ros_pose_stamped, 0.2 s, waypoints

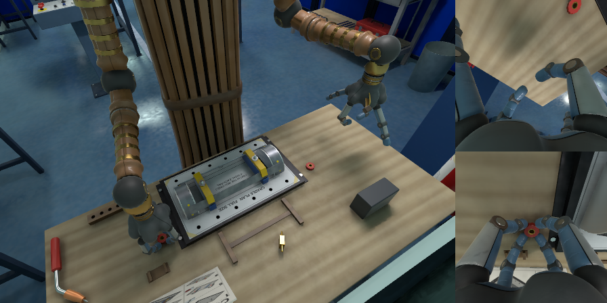R 503 -259 21, 0 0 -100, 51 86 0, 31, tips 0 -24 179, 25 0 179, 0 27 179, -25 0 180. L 298 525 153, 0 0 -100, 20 -98 0, 31, tips 0 26 162, 146 0 157, 0 -25 163, -145 0 158. Base. Camera 885 -69 813, -65 11 -75, 23 97 -6
right_pose: {position: {x: 0.5028, y: -0.2586, z: 0.0212}, orientation: {x: 0.262, y: 0.965, z: 0.002, w: 0.001}}
right_gripper: {position: 0.0312}
right_thumb: {thumb_x: 0.0000, thumb_y: -0.0241, thumb_z: 0.1794}
right_index: {index_x: 0.0254, index_y: 0.0000, index_z: 0.1795}
right_middle: {middle_x: 0.0000, middle_y: 0.0267, middle_z: 0.1791}
right_ring: {ring_x: -0.0252, ring_y: 0.0003, ring_z: 0.1796}
left_pose: {position: {x: 0.2984, y: 0.5250, z: 0.1534}, orientation: {x: 0.995, y: 0.102, z: -0.001, w: 0.000}}
left_gripper: {position: 0.0314}
left_thumb: {thumb_x: 0.0000, thumb_y: 0.0256, thumb_z: 0.1623}
left_index: {index_x: 0.1459, index_y: -0.0002, index_z: 0.1574}
left_middle: {middle_x: -0.0002, middle_y: -0.0255, middle_z: 0.1629}
left_ring: {ring_x: -0.1454, ring_y: -0.0002, ring_z: 0.1577}
base: {forward: 0.0000, left: 0.0000, turn_left: 0.000}

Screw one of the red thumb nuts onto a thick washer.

right_pose: {position: {x: 0.5028, y: -0.2586, z: 0.0211}, orientation: {x: 0.262, y: 0.965, z: 0.002, w: 0.001}}
right_gripper: {position: 0.0153}
right_thumb: {thumb_x: 0.0000, thumb_y: -0.0201, thumb_z: 0.1774}
right_index: {index_x: 0.0194, index_y: 0.0000, index_z: 0.1765}
right_middle: {middle_x: 0.0000, middle_y: 0.0217, middle_z: 0.1771}
right_ring: {ring_x: -0.0192, ring_y: 0.0003, ring_z: 0.1766}
left_pose: {position: {x: 0.2984, y: 0.5250, z: 0.1534}, orientation: {x: 0.995, y: 0.102, z: -0.001, w: 0.001}}
left_gripper: {position: 0.0317}
left_thumb: {thumb_x: 0.0000, thumb_y: 0.0257, thumb_z: 0.1623}
left_index: {index_x: 0.1457, index_y: -0.0002, index_z: 0.1576}
left_middle: {middle_x: -0.0002, middle_y: -0.0257, middle_z: 0.1622}
left_ring: {ring_x: -0.1455, ring_y: -0.0002, ring_z: 0.1576}
base: {forward: 0.0000, left: 0.0000, turn_left: -0.001}
